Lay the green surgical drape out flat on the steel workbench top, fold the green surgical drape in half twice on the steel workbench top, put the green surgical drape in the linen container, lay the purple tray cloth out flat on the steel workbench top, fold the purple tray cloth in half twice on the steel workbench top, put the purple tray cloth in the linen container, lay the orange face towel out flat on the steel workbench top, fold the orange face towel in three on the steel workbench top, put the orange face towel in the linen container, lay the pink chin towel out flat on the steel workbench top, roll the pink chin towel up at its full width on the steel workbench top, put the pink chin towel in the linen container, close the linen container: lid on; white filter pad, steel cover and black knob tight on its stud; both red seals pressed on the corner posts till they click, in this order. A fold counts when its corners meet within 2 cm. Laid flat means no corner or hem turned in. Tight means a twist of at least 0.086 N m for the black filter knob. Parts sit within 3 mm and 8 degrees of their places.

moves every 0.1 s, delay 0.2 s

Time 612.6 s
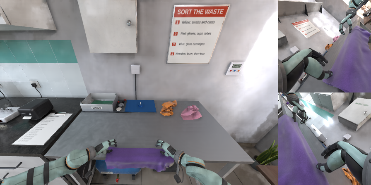C529 R534641332465583544449444565026t513520604i518558606m504559605e611614243 L461642331541583538439556444026t512479605i518441605m503441605e380592256 E501527

Lt501508500
hold
R500499499
Rt500495501 L500499500
R499499501 L499499502
R498499504 L498499504
R496500508 L497499508t498506501
R494500513 L495499513500499500500
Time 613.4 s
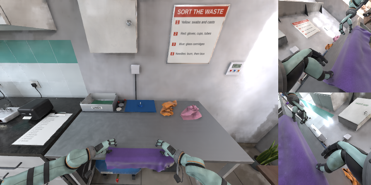C529 R533641333465583544449444565027t514519605i518558606m504559605e610614244 L461642332541583538439556444028t515482604i518441605m503441605e380592256 E501527

R494499515t499497501 L494500516
R494499515 L495500516t497504501
R495500515 L495499516t497503501
R496500515t498498500 L496499516t497503501
R496499515t498498500 L496500515t497503500
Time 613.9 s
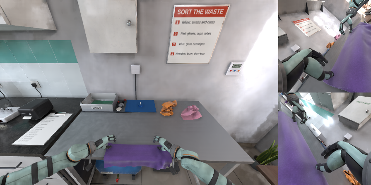C529 R530641339465583544449444565027t514519605i518558606m504559605e608614250 L458642339541583538440556443028t514482605i518441605m503441605e382593258 E501527

R497499515 L496500515t497503500
R497499515 L497499516500499500500t497503500
R497499514t498498500 L498499516t498503500
R498499514 L498499515501498501500
R498499515t498498500 L498499515
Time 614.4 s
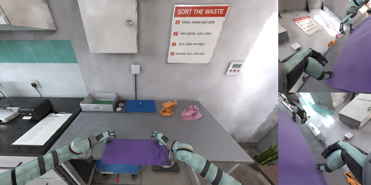C529 R528641348465583544449444565027t513519605i518558606m504559605e605613258 L456642347541583538440556443027t512481605i518441605m503441605e385594262 E501527

R498499515 L498499515500499500500t499502500
R498499515t499499500 L498499515500499500500
R499499515 L498499515
R499499514 L499499515500499500500t500502500
R499499514 L499499515500498500500
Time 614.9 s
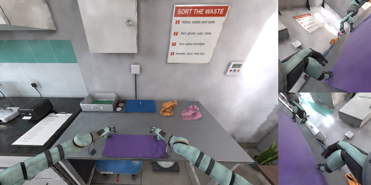C529 R527641356465583544449444565026t512520605i518558606m504559605e603610266 L455642356540583539441556442027t512481604i518441605m503441605e388595267 E501527

R500499514t500498500 L499499514
R500499512 L500499512
R500499508 L500499508501499500500
R500499504 L500499504t500502501
hold
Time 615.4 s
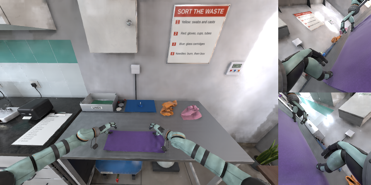C529 R526641364465583544449444565026t512520604i518558606m504559605e600607273 L454642364539583540442556440027t512481604i518441605m503441605e392595272 E501527

hold
Rt500499500
R501499499 Lt500502500
R501496499 L501497499
R501493499 L501493499
R502489499 L503489498t500501500
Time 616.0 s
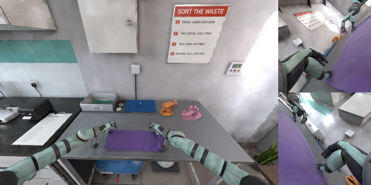C529 R527641364465583544449444565026t513520604i518558606m504559605e600606274 L454642364539583540443556440026t513480605i518441605m503441605e393596273 E501527

R502486498t500501500 L506487496t500499500
R500488494 L510488492500499500500
R497492489 L514490487500498500500
R495494481 L520493480500498500500t500499500
R493496475 L524496474500498500500
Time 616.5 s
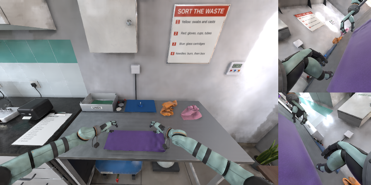C529 R527636363465583544449444565026t512520604i518558606m504559605e602605273 L457637362538583541443556440027t513481605i518441605m503441605e390591273 E501527

R493497477 L523497476500498500500
R494498482 L518498482
R497499489 L510498489
R499499496 L503498496499500500500
L500499499
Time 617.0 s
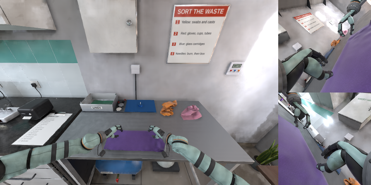C529 R523635353465583544449444565026t513520604i518558606m504559605e602612265 L468636352537583542445556438027t513480605i518441605m503441605e388584277 E501527

hold
hold
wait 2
R500499498 L500497499
hold
hold
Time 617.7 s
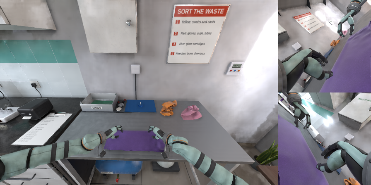C529 R523635352465583544449444565026t513520604i518558606m504559605e602612264 L468636351537583542446556437027t513480605i518441605m503441605e388583277 E501527

R501500499 L501501499
R501502499 L501503499
R500506499 L501505499
R500508499 L500508499
R500509499 L500509499
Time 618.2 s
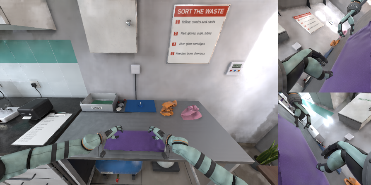C529 R523636352465583544449444565026t513520604i518558606m504559605e602612264 L468637351537583542445556437027t513480605i518441605m503441605e388583277 E501527

R500508498 L500508499
R501506498 L500507499
R501504499 L501503499
hold
R500500499
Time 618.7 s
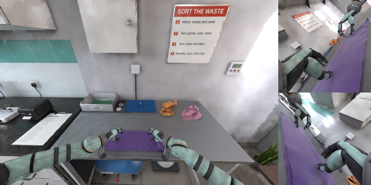C529 R523641352465583544449443565026t513520604i518558606m504559605e601614263 L468642351537583542445556437027t513480605i518441605m503441605e389589275 E501527

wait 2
Rt500498501
hold
L500500499
Rt501497500
Lt500501500
Rt501496500
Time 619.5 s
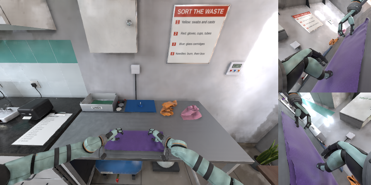C529 R523642352465583544449444565024t512522605i518558606m504559605e600614263 L468642351537583542446556437025t513479605i518441605m503441605e390589275 E501527

Lt500502500
L501499500501500500500
Rt500496501 Lt500503500
hold
Rt500496501
L500499499t500503500
hold
Rt500495501 Lt500504501
L501499501
L501500504
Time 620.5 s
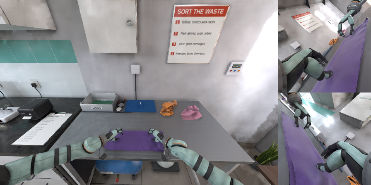C529 R523641352465583544449444565025t513521604i518558606m504559605e600614263 L468642351537583542445556438025t513479604i518441605m503441605e390590274 E501527

R501499498 L501500508t500504501
R501500498t500495500 L502499512
R501500498 L503499515
R500500497 L503500515t499505501
R500500497 L504500515
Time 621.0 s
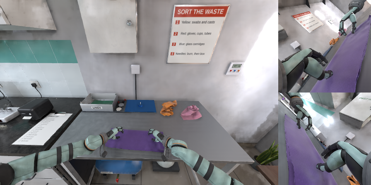C529 R523641352465583544449444565026t513520605i518558606m504559605e601614263 L469642356537583542445556438026t513479604i518441605m503441605e392591277 E501527

R500499496 L504499515
R500500496 L504499515
R500500497 L504500515500499500500
R500500496 L505500514t499504500
R499500496 L505500514500498500500
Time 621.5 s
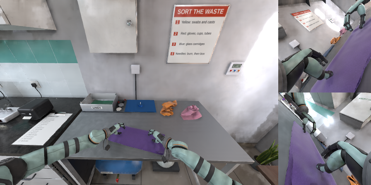C529 R523641350465583544449444565026t512520604i518558606m504559605e601614262 L470642364537583542445556438027t513480605i518441605m503441605e396592281 E501527

R498499496 L507499515
R498500495t501496501 L507499514500498500500
R498500495 L508500513
R497499495 L507500513501498501500t499503500
R496499494 L508499513501498501500
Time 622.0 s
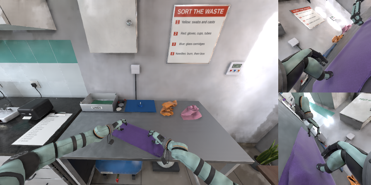C529 R523641348465583544449444565026t512520604i518558606m504559605e600615260 L473642372536583542447556436027t513481604i518441605m503441605e403592286 E501527

R496500493 L510499513500497500500
R496500493 L511499512500497500500t499503501
R496500493 L511499511501497500500t499502501
R496499492 L511499511501497500500
R495499492 L512499510500497500500
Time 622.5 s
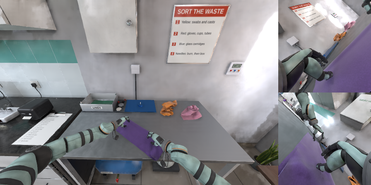C529 R521641345465583544449444565026t513520605i518558606m504559605e599617257 L478642379534583544450556434027t512481604i518441605m503441605e410591291 E501527

R494500493 L512499509500497500500t500502500
R493500492 L513499508
R493500492 L514499507500498500500
R493499492 L514499507500497500500
R492499493t500496501 L514499507501497500500
